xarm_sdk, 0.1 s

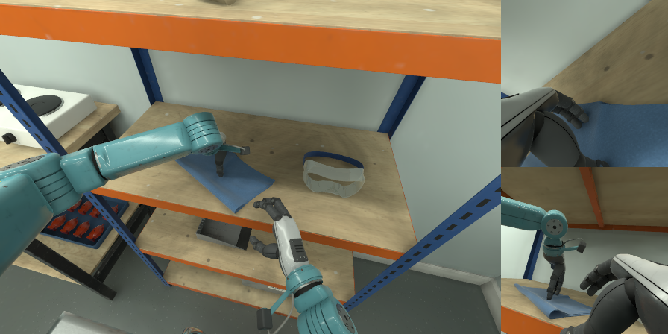R 371 64 994, 49 69 -53, 74 0 67, 61, tips 15 9 124, 21 85 125, 4 85 125. L 555 215 963, 1 0 -100, -96 -29 -1, 62, tips 16 -8 124, 21 -85 125, 5 -85 125. Camera 120 19 1443, 67 16 -73, 24 -97 0
right.set_servo_cartesian([371.2, 64.4, 994.0, 128.5, -30.9, 122.6])
right.set_gripper_position(542)
right.move_thumb(15.1, 8.7, 124.3)
right.move_index(21.0, 84.7, 125.3)
right.move_middle(4.2, 85.0, 125.2)
left.set_servo_cartesian([555.0, 214.6, 963.0, -179.5, 0.0, -72.9])
left.set_gripper_position(548)
left.move_thumb(15.8, -8.2, 124.1)
left.move_index(21.0, -85.1, 125.4)
left.move_middle(4.5, -85.1, 125.0)

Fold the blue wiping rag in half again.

right.set_servo_cartesian([371.6, 64.4, 993.7, 128.6, -30.9, 122.6])
right.move_thumb(15.1, 8.6, 124.3)
right.move_index(21.0, 85.1, 125.3)
right.move_middle(4.3, 85.2, 125.2)
left.set_servo_cartesian([553.0, 205.8, 959.0, -179.5, 0.0, -81.9])
left.set_gripper_position(558)
left.move_thumb(14.8, -7.2, 125.1)
left.move_index(21.2, -85.0, 125.4)
left.move_middle(4.3, -85.0, 125.3)
